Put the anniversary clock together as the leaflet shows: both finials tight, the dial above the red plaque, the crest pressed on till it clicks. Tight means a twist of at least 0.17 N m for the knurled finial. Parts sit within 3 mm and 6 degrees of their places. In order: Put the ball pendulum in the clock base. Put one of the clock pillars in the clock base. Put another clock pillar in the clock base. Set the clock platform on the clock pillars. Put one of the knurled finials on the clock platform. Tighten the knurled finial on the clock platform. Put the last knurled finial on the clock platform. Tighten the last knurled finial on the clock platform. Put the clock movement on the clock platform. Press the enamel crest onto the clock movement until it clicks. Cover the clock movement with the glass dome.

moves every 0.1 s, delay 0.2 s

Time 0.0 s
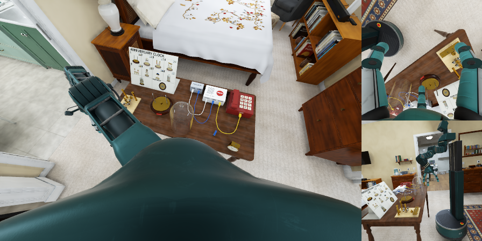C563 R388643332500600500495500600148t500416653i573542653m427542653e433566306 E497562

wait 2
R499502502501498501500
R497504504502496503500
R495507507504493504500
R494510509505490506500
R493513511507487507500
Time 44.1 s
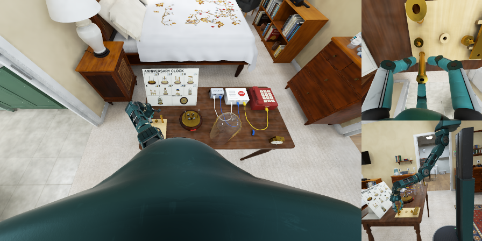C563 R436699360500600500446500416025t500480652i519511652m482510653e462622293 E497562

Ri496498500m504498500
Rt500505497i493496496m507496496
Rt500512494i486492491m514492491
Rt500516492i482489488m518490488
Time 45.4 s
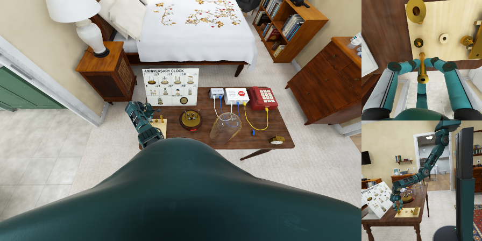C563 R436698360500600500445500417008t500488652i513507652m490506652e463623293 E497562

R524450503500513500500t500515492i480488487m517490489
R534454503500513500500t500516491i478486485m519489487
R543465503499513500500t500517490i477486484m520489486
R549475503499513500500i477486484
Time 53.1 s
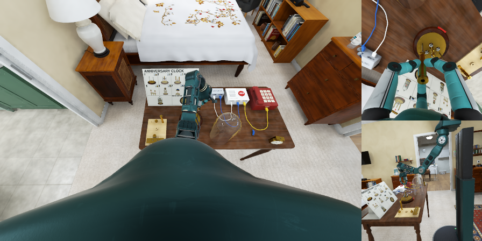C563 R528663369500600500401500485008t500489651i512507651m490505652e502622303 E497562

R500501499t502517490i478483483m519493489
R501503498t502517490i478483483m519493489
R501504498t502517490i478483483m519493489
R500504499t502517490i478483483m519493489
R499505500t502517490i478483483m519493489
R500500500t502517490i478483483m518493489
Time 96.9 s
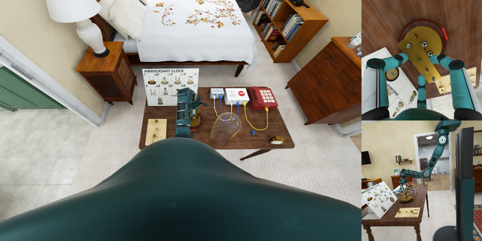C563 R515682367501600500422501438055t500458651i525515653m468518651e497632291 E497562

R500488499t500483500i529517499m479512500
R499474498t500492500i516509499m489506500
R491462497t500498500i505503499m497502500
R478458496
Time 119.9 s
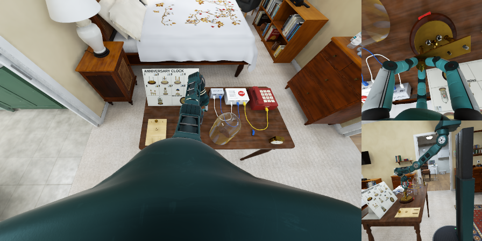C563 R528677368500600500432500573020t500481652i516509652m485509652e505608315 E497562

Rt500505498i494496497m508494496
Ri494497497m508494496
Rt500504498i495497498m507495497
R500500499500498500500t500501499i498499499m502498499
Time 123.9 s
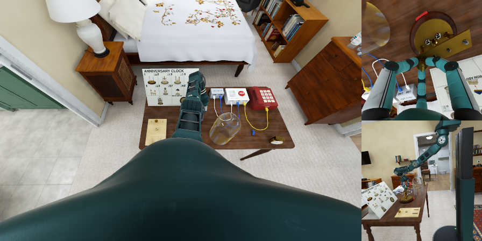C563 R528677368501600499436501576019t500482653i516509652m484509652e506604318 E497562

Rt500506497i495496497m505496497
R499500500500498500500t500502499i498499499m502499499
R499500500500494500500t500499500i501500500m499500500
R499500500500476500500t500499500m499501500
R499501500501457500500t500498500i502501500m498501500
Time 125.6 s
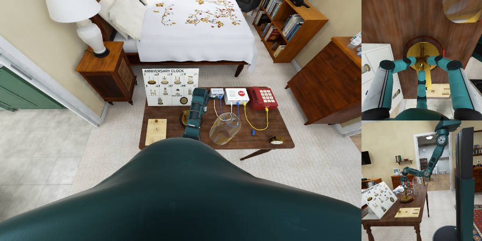C563 R528677368500600500455500411031t500476653i520512653m479512653e504632289 E497562

R500500500500502500500t500505500i496497500m504497500
R500500499500503500500
R500500499500504500500t500505500i495497500m504497500
R500501500500507500500t500505500i495497500m505497500
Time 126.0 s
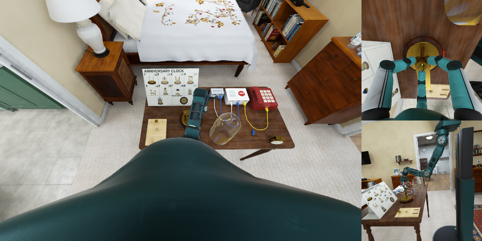C563 R528677368500600500456500410029t500477653i520511653m480512653e504632289 E497562

R499501500499524500500t500502499i498499499m503498499
R499501500499542501500t500505497i494497496m507496496
R499501500500552500500t500508496i490494494m511494494
R500500500500555500500t500509496i489494494m511494494
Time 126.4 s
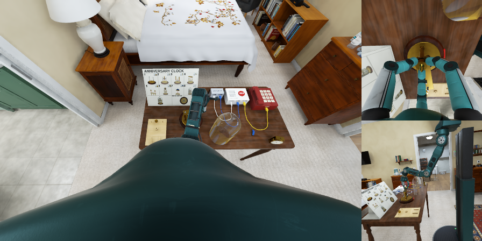C563 R528677368500600500443500418022t500481653i516509653m483510653e503631290 E497562

R500499500499555500500
R500499500499555500500
R500499500499555499500i490494495
R500499500499555499500
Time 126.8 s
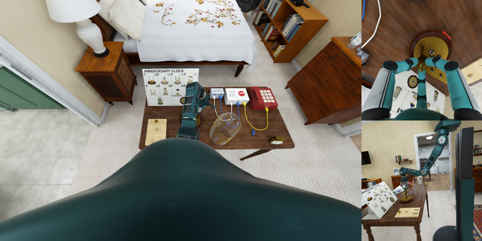C563 R528678367499600500402499480020t500482652i515509652m484509652e502626299 E497562

R500499501500555500500
R500499500500551500500
R500498500499533500500
R501498500499514500500
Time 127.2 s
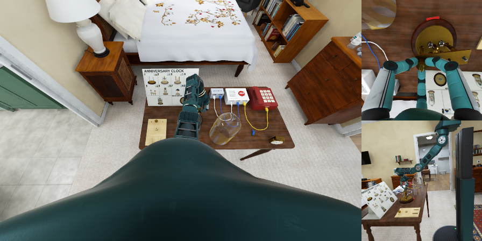C563 R528678368500600500416500554020t500482652i515509652m484509652e503613312 E497562

hold
hold
R500499500501498500500t500506497i492495496m508495496
R500500500500493500500t500502499i497498499m503498499
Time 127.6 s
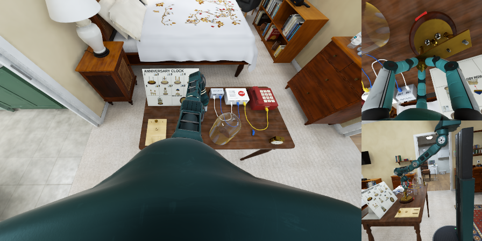C563 R528678367500600499436500577020t500482652i515509652m484509652e506605317 E497562

R500500501500475500500t500499500i501500500m499500500
R499500501500457500500t500499500i501501500m499501500
R499500500501447500500t500498500i501501500m498501500
R499500499501445500500t500498500i502501500m497502500
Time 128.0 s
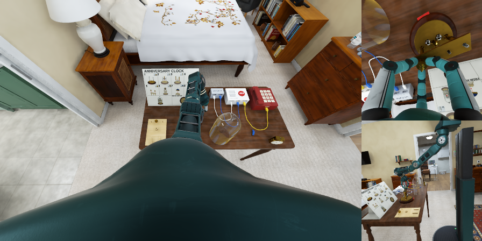C563 R528678368500600500425500566021t500481652i517510653m484509652e504608315 E497562

R500500499500444500500t500498500
R500501499500444500500
R501500500500444500500i501501500
R500500499501445500500m499501500
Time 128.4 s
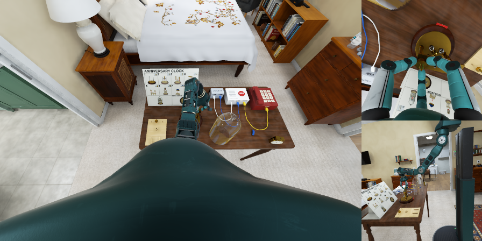C563 R527677368499600500400499496027t500478652i518511653m481511652e502623302 E497562

R500500499501445500500t500499500i501501500
R500501499501448500500
R501500500501466499500
hold
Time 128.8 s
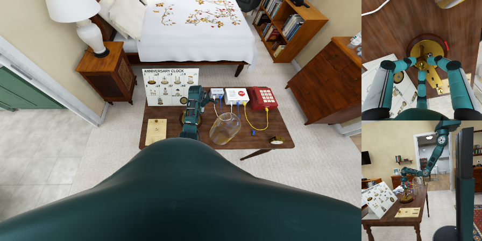C563 R527677368499600500432499427029t500477653i520511653m480512652e503631291 E497562

R500501500500498500500
hold
R500500500t500503500i497498500m502499500
R500500500500502500500t500505500i495497500m504498500
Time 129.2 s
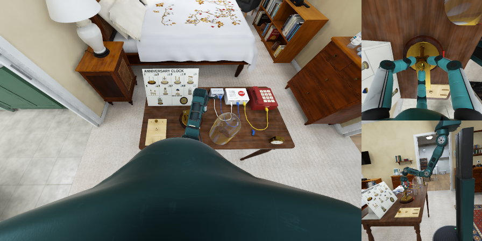C563 R527677368500600500457500410030t500476653i520512653m480512652e504632289 E497562

R500500499500503500500t500505500
R500500499500504500500t500505500i498499500m504498500
R499500500500507501500t500501500i500500499m504498500
R499500500499524501500t500503499i496498498m502499499
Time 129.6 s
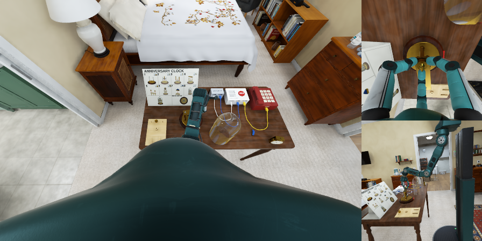C563 R528678368500600500455500411023t500480653i517510653m483510652e504632289 E497562

R500500500499542500500t500506497i491495496m506497497
R500500500500552499500t500510496i487493495m509495495
R500500501500555499500t500510496i488493495m510495495
R500500501500555500500t500509496
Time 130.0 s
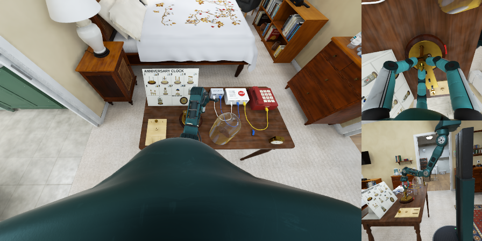C563 R527678368499600500429499429021t500481653i516509652m484509652e503631292 E497562

R501500501500555500500
R500500501500555500500i489493494
R500500501499555500500
R500500501499554500500
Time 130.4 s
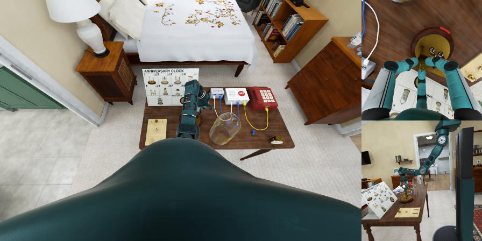C563 R528678368499600501400499499019t500482652i516509653m485509652e502623302 E497562

R500500501500550500500
R500500500500534500500
hold
hold
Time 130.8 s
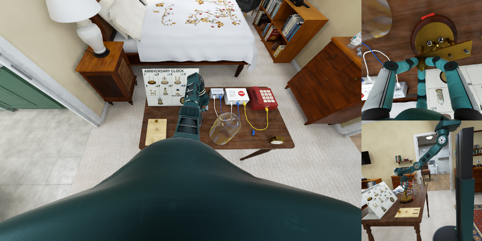C563 R528678368501600500426500567019t500482652i516509652m485509652e504609315 E497562

R500500500500500501500
hold
Rt500507497i491494496m507496497
R500500500500498500500t500503499i497498499m503498499
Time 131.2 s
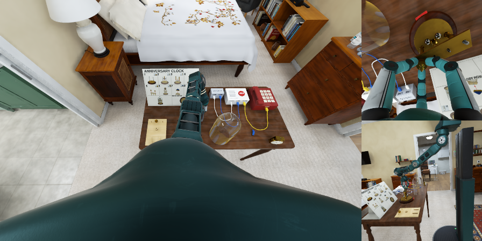C563 R528678368500600500435500576019t500482652i516509652m485509652e506605318 E497562

R500500500500495500500t500499500i501500500m499500500
R500501501500478500500t500499500
R500501501500459500500t500498500i501501500m498501500
R499501500500447500500t500498500i502501500m498501500
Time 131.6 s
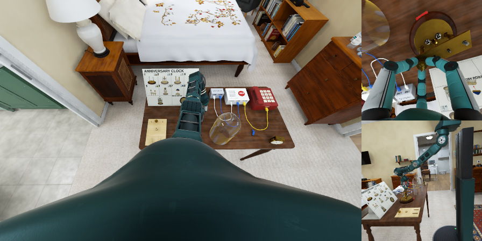C563 R528678368500600500433500574021t500481653i517510653m484509652e505606317 E497562

R499500499501444500500t500497499i503501499m497502500
R499500499501444500500
R500500499500445500500
R501500499500445499500t500499500
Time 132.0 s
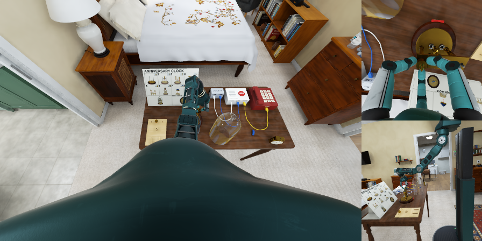C563 R527678368499600500402499517026t500478653i519511653m482510652e502620306 E497562

R501500499501445500500m499501500
R500500498501444500500
R500500499501447500500
R501500500501465500500
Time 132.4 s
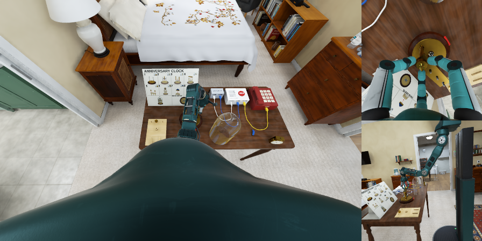C563 R527678368500600500418499443030t500476652i520512652m480511652e502629294 E497562

R501500500501485500500
hold
hold
hold
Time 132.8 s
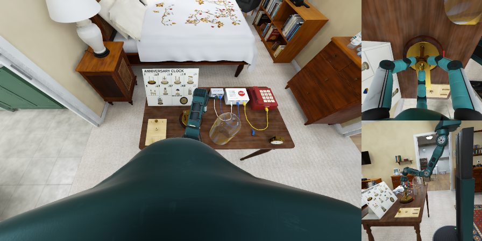C563 R527678368500600501457500410030t500476652i520512652m480512652e504632289 E497562

R500500500m499500501
Rt500504500i496498500m503498500
R500500500499502500500t500509500i492495500m505497500
R500501499499503500500t500503499i496498499m504498499
R500500500500504500500t500506498i492496497m508495497
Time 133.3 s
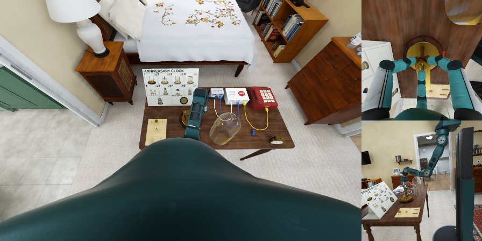C563 R527678368500600501457501410029t500477652i520511652m480511652e504632289 E497562

R499500500500513500500t500507496i490494494m510494495
R499500500500532500500t500506497i492496496m508496496
R499500500500547500500t500504498i494497497m505497497
R499500500500554500500t500505498i494496497m506497497
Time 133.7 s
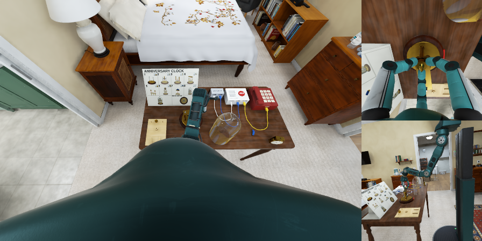C563 R528678368500600500449500414020t500481652i516509652m484509652e504632289 E497562

R500499500499555500500t500506498i493495497m507496497
R500499500499555500500t500507497i491495495m508495496
R500499501499555500500
R500499501499555499500
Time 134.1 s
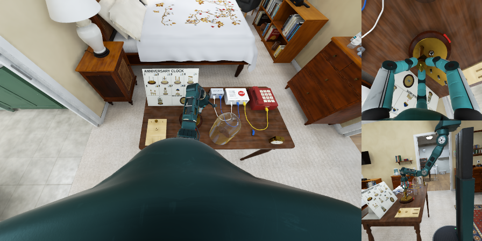C563 R527678368499600500405499468020t500481652i516509652m484509651e502627297 E497562

R500499501499555499500m508495496
R500499501500555500500
R500499500500545500500
R500498500499525500500
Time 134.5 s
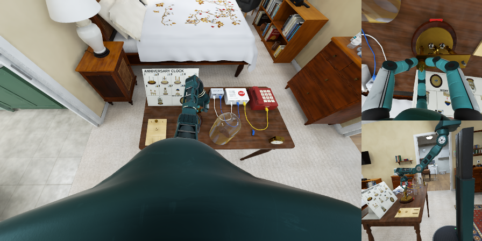C563 R527678368500600500410500544020t500481651i516509651m484509651e503615310 E497562

hold
R500499500500501501500t500504499i495496498m505497498
Ri496496498
Ri495496498
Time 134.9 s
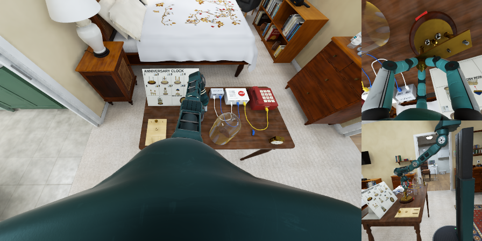C563 R527678367500600499435501576020t500481651i516509651m484509651e505605318 E497562

R500499500500499500500t500502499i497498499m503498499
R500500500500498500500t500500499i499500500m501500500
R499500500500488500500t500499500i500500499m499500500
R499501500501468500500t500498500i501501500m499501500
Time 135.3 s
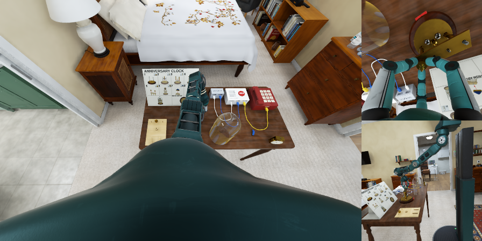C563 R528678368500600500435500576021t500481652i516509652m484509652e506605318 E497562

R499501499501452500500t500498500i502501500m498501500
R500500499500445500500i502501500
R500500499500444500500
R500501500500444499500t500499500i501501500m499501500
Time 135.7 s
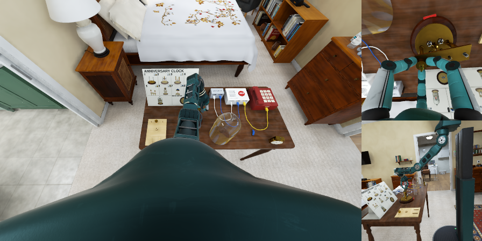C563 R527678368499600500411499546025t500479652i517510652m483510652e503615310 E497562

R500501499501445499500m498501500
R500500499501445500500t500499500i501501500
R500500499500445500500
R501500499500445500500
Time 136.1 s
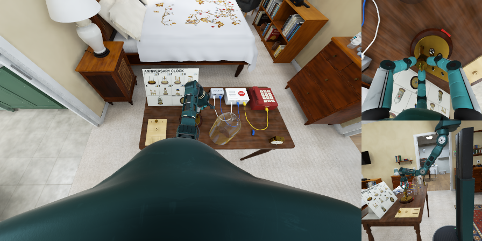C563 R527678368500600500405500469027t500477652i519511652m481511652e501627297 E497562

R501500500501454500500
R501500500501475500500m499500500
hold
R500501500500499500500t500499501i501500501
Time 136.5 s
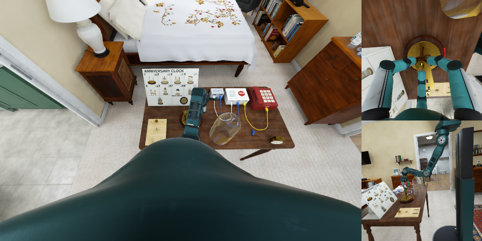C563 R527678368500600500451500413029t500477652i520511652m480511652e504632289 E497562

Rm499501501
hold
R500500499500501500500t500505500i496498500m503498501
R500500499500502500500t500506500i495497500
